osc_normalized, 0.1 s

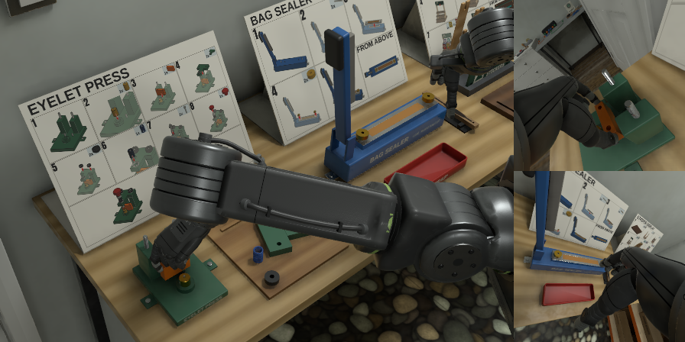R 466 89 279, 0 0 -100, 100 0 0, 81, tips 13 -10 103, 18 89 104, 3 89 105, -11 90 102, -24 88 86. L 290 574 63, 11 8 -99, 58 -82 0, 33, tips 13 -6 105, 13 -67 105, 5 -38 53, -8 -36 47, -18 -35 42. Base. Camera -425 475 939, 73 -5 -68, -5 -100 1

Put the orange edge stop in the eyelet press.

[0.000, 0.000, 0.000, 0.000, 0.000, 0.000, -1.00, 0.000, 0.000, 0.000, 0.000, 0.000, 0.000, 0.000, 0.000, 0.000, 0.000, 0.000, 0.000, 0.000, 0.000, 0.000, 0.006, -0.001, -0.001, 0.000, 0.000, 0.000, 0.55, 0.000, 0.000, 0.000, 0.000, 0.000, 0.000, 0.000, 0.000, 0.000, 0.000, 0.000, 0.000, 0.000, 0.000, 0.000, 0.000, 0.000, 0.000]
